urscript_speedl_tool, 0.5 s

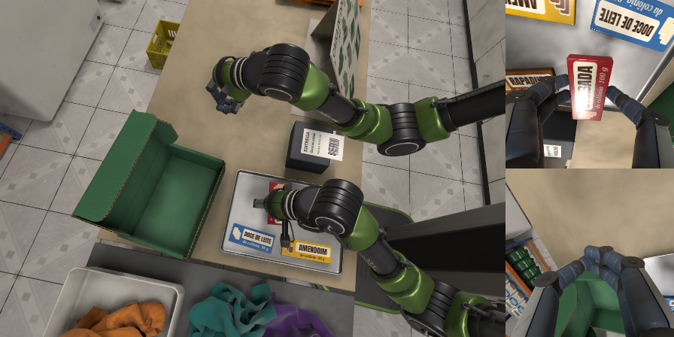R -45 559 369, -27 95 15, 84 30 -46, 0, tips 0 -1 143, 12 2 144, -12 1 145. L 100 658 135, 1 99 16, -99 0 11, 45, tips 0 29 144, 12 -33 146, -12 -32 147. Base. Camera 727, 5 94 34, 100 -5 0

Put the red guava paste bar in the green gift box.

speedl(in_tool([0.000, 0.000, 0.000, 0.00, 0.00, 0.00]), a=5) # right
rq_move(255) # right
set_thumb([0.000, 0.000, 0.000]) # right
set_index([0.000, 0.000, 0.000]) # right
set_middle([0.000, 0.000, 0.000]) # right
speedl(in_tool([0.022, 0.059, -0.058, -0.11, -0.01, -0.63]), a=5) # left
rq_move(194) # left
set_thumb([0.000, 0.000, 0.000]) # left
set_index([0.000, 0.000, 0.000]) # left
set_middle([0.000, 0.000, 0.000]) # left
set_base([0.000, 0.000, 0.000])
